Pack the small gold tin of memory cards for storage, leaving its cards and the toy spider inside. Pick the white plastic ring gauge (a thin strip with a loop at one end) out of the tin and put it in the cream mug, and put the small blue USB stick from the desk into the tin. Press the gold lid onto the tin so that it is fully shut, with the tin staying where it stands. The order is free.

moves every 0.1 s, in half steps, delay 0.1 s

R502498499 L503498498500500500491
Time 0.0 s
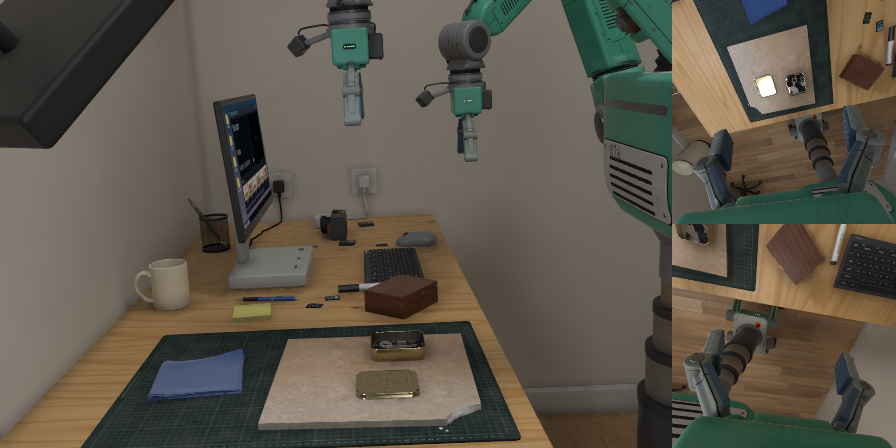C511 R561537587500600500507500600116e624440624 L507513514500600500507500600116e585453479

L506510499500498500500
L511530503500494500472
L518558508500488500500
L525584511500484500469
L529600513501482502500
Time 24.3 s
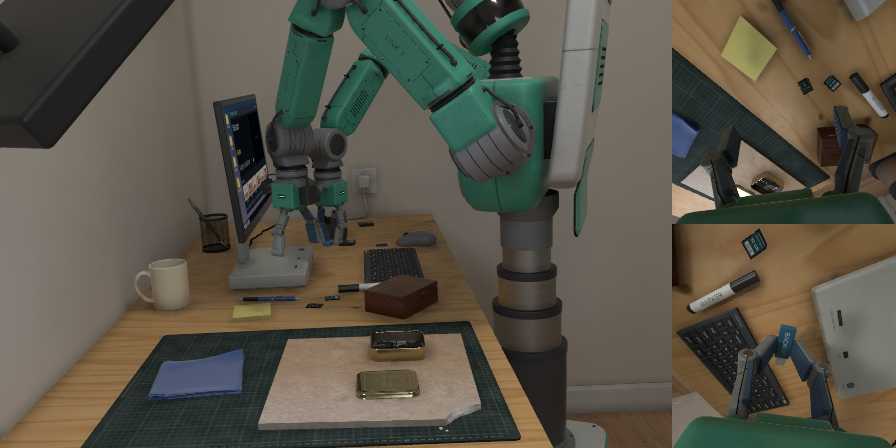C511 R492586630500600500415500553018e540477673 L478577578500600500552501586103e510454538

B460542568
B458545574
B456546577
B455545577
B456544575
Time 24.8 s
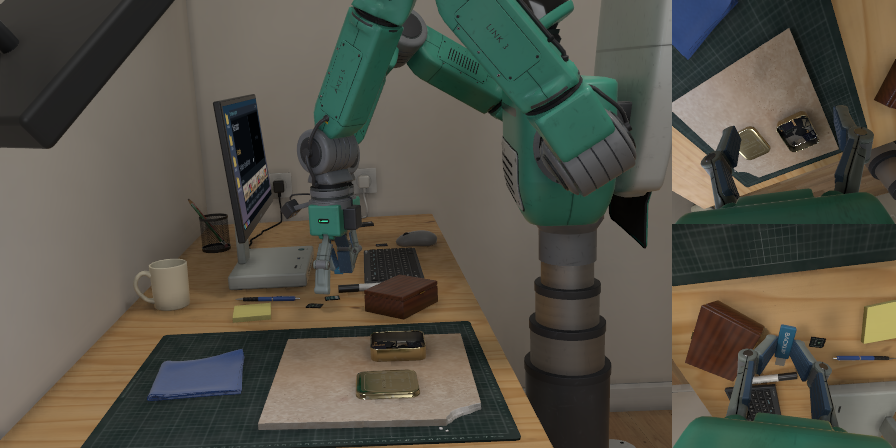C511 R501586571500600501404500529018e536477627 L502578517500600501527500596103e544454488

B460542570
R501498506498500501500 B465538562
R500498507 B471532552
B477525541
B485517528
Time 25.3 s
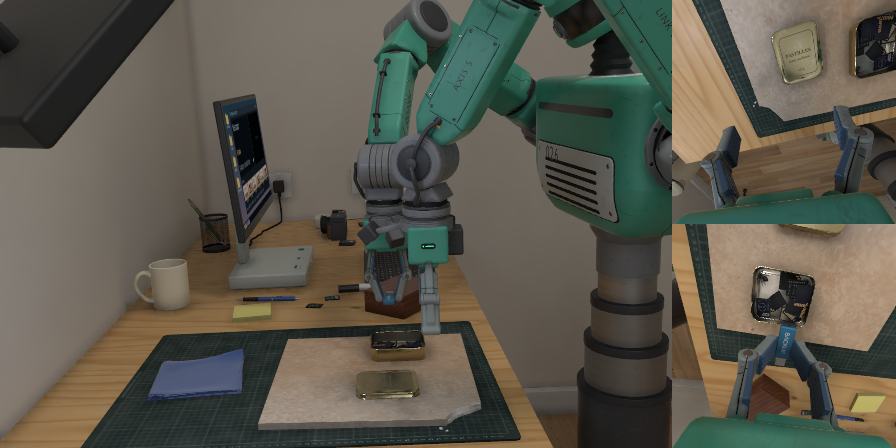C511 R521586529500600501400500508018e542477591 L532578475499600501506499600103e579454458

B493508514
hold
hold
hold
hold
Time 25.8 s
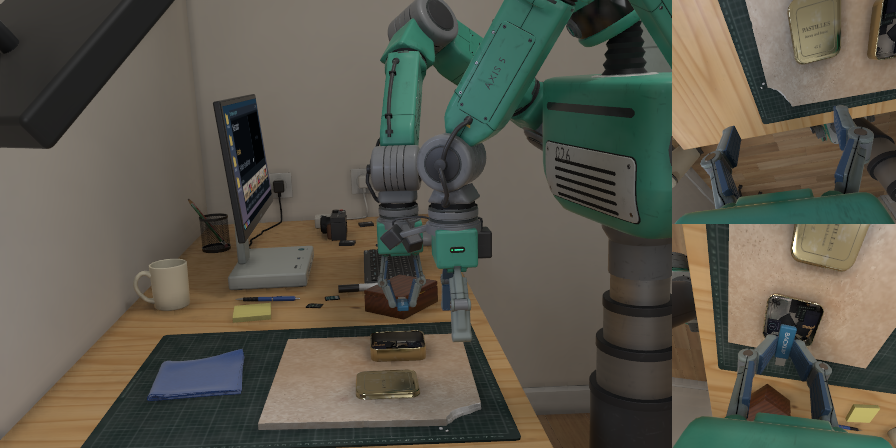C511 R523586526500600500400500505018e543477588 L536577473500600500503500600103e583454455

hold
hold
hold
hold
hold
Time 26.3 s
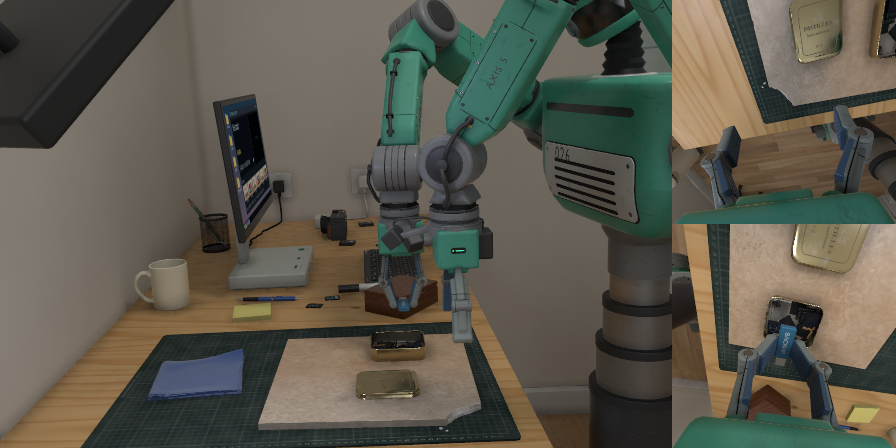C511 R523586525500600500400500505018e543477587 L536578472499600500503500600103e583454454

R502514499
R499530494
R499540491
R499540494
R501534497
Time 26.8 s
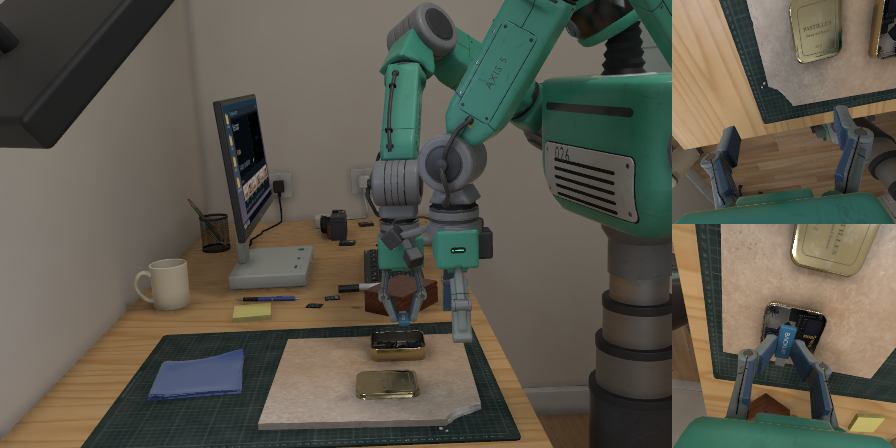C511 R522595523500600500400500505018e542482583 L536578472499600500503500600103e583454454

R502526499
R501520502
R501520502
R501520502
R501516502498500501514
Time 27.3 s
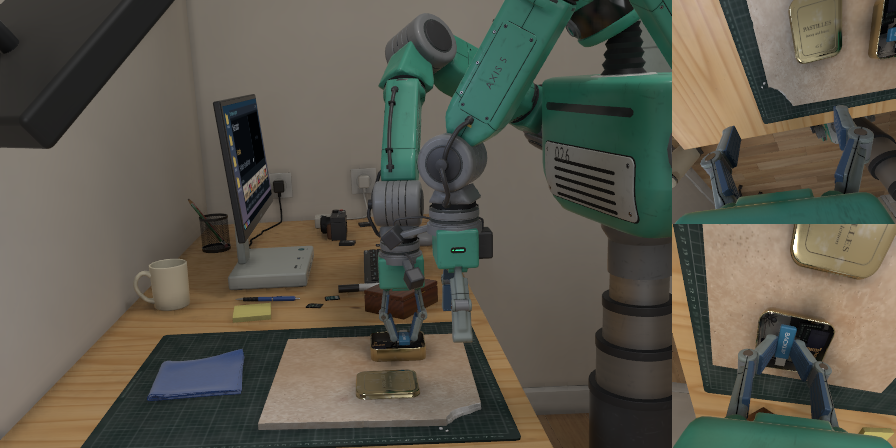C511 R522601523500600500400500505018e541486580 L536578472499600500503500600103e583454454

R501508502498500501506
hold
hold
R502494503
R502476503 L494500506
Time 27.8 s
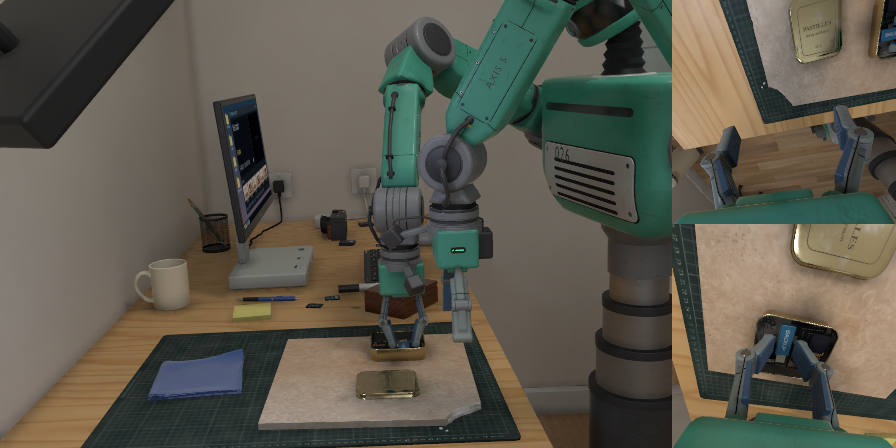C511 R522603523500600500400500505024e540487580 L536578472499600500503500600103e583454454

R502456503 L487502510
R501436513 L477506516500498500500
R503426528500500500512 L468508521500496500500
R504432554e504454562 L460514526
R506446580502500499523 L456516531500496500500
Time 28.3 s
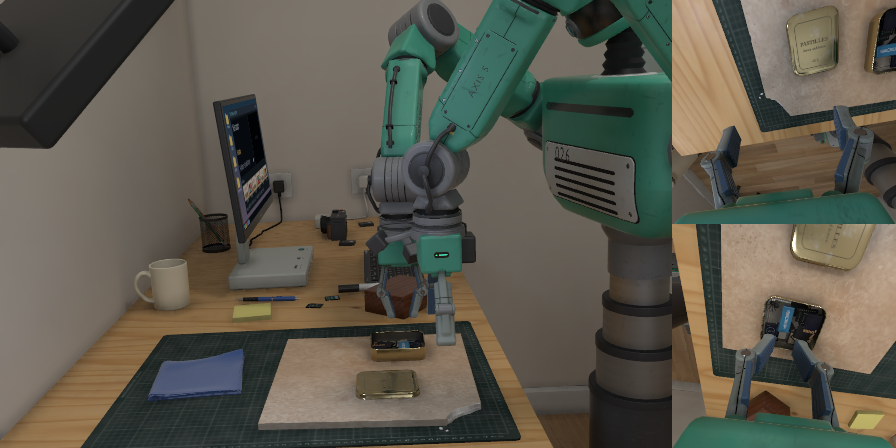C511 R523588529499600499400499505024e543476589 L529580476500600500502500600103e577458457

R506458596 L456522535500496500500
R504464602500500500520 L461524540500496500500
R505468604 L469528542
R505470604501500497510 L477530544
R506470601 L486528539
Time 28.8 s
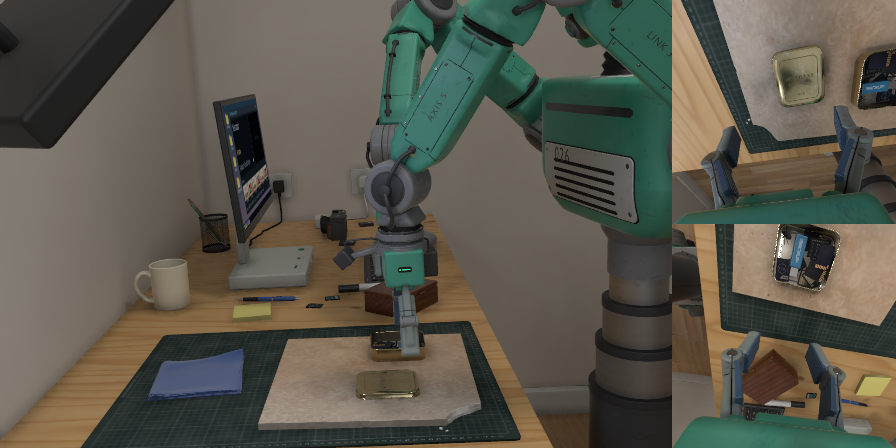C511 R523579555500600499400500505067e547464611 L519588486501600500499500600103e567467465

R507472594502500499505e515482584 L492522533
R506478573 L497514523
R503484549 L499508514
R502492522 L501504506
R501496506
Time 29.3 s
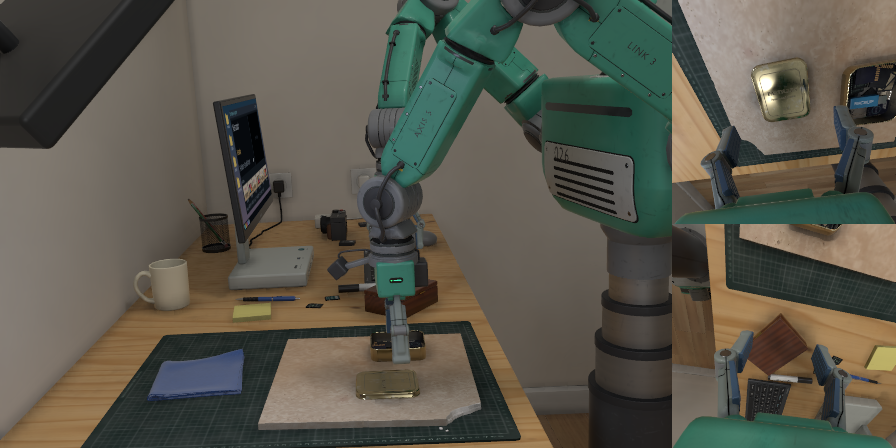C511 R524574571500600499400500505072e551460626 L517592492500600500499500600103e564470470

hold
hold
hold
hold
R502496496 L501496497
L502496496
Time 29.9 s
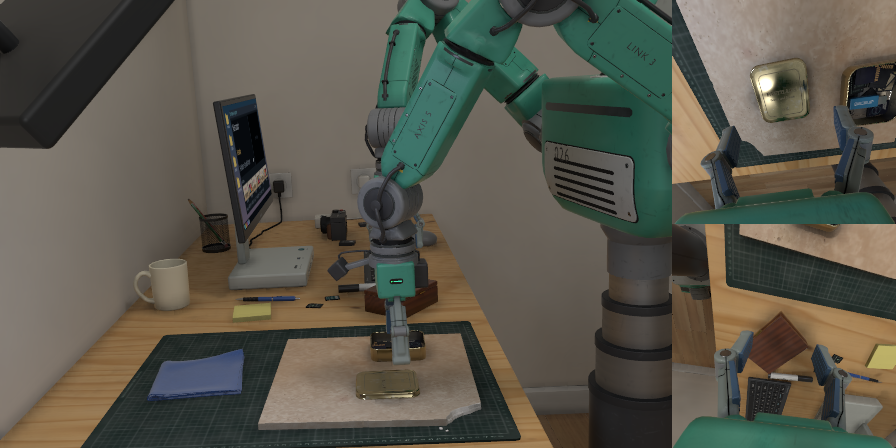C511 R524574571500600500400500505072e551460626 L517593491500600500499500600103e564470470

R502496496
hold
hold
hold
L494514501498502501503
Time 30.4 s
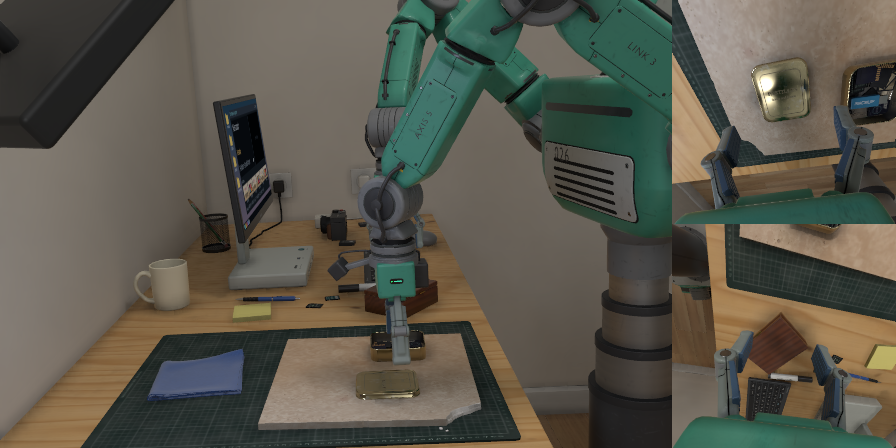C511 R524574571500600500400500505072e551460626 L517592491500600500499500600103e564470469

L485532502498504501496
L482540501500504500500
L484540500500504500500
L491532501501504502505
L498524501
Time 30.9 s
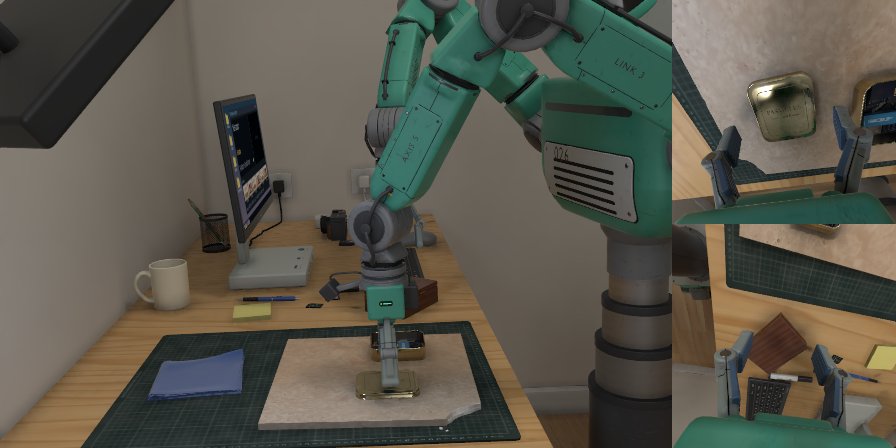C511 R524574571500600500400500505072e551460626 L513602491500600500503500600099e558478471

L501520502
L503518501
L502510499
hold
L502498499
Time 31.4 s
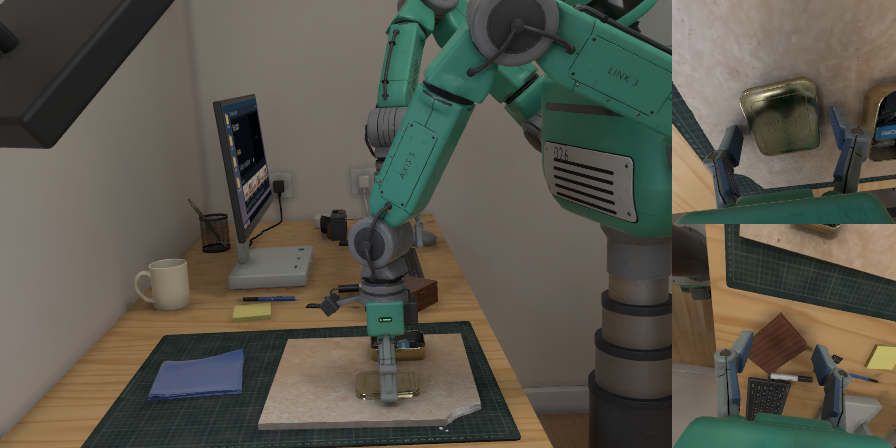C511 R524574571500600500400500505072e551460626 L513606492500600500503500600099e556481472

L502498499500500500460
L502498499500500500460
L502496499500500500460
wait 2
L502498499500500500460
L502498499500500500490
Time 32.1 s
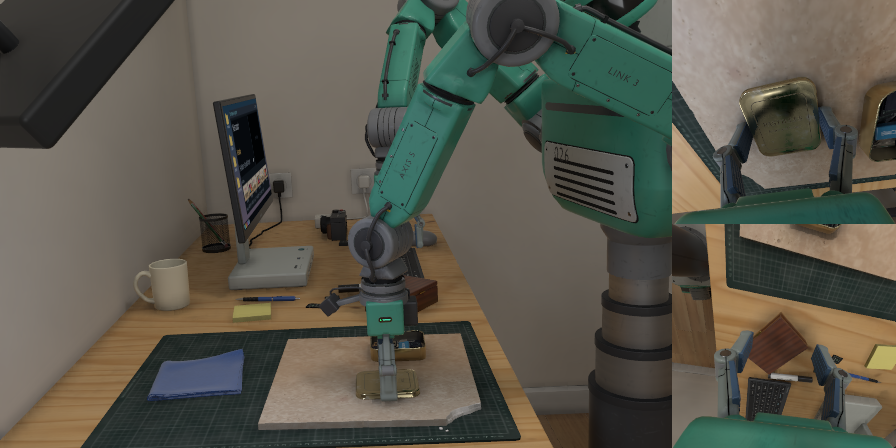C511 R524574571500600500400500505072e551460626 L513606492500600500503500600078e556481472

L503498501500500500490
L503494501500500500490
L502484499
L502468499
L502452499
L503444501e519472484
L503450501e516478484
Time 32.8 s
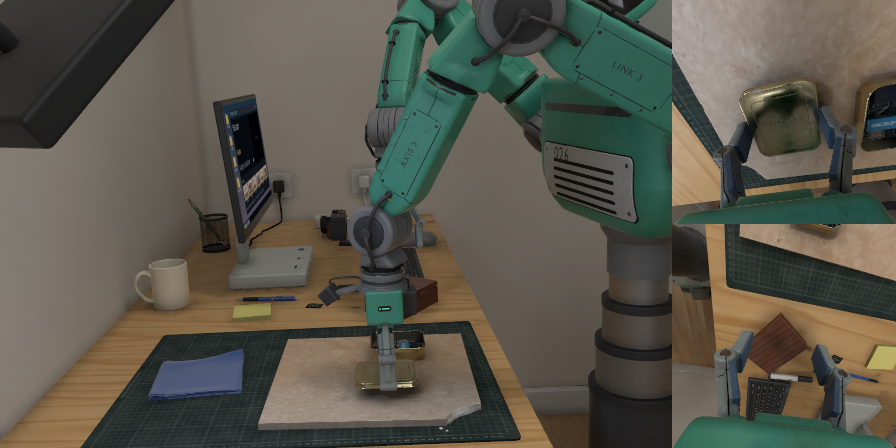C511 R524574571500600500400500505072e551460626 L513599491500600500503500600078e560475470

L502464499e510486489
L502482499e504496495
Le499502498
hold
hold
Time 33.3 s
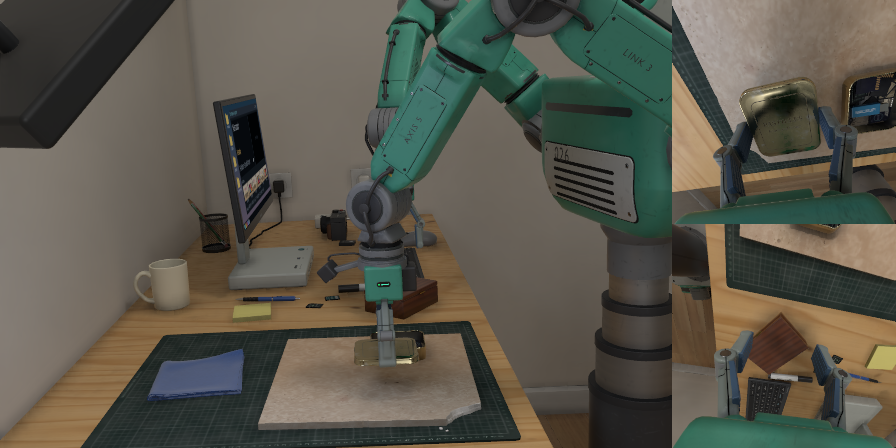C511 R524574571500600500400500505072e551460626 L513593492500600500503500600078e562472469

L503498521502500499500
L508500544502500496500
R503498501 L512502572504500495500
L513504590508502493500
L516504598509502492500
